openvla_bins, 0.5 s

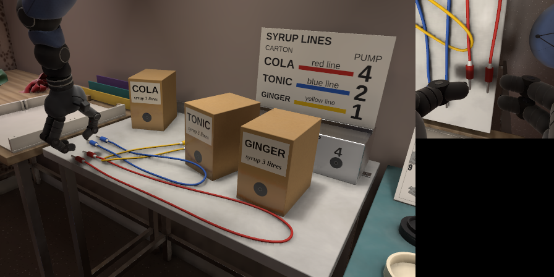R -372 12 913, 0 82 58, -57 47 -68, 39, tips 0 -33 159, 15 29 159, -15 29 159. Base. Camera 1295, 2 -92 -40

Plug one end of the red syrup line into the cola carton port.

127 128 129 128 128 128 67 128 127 128 128 130 128 128 130 128 128 128 128
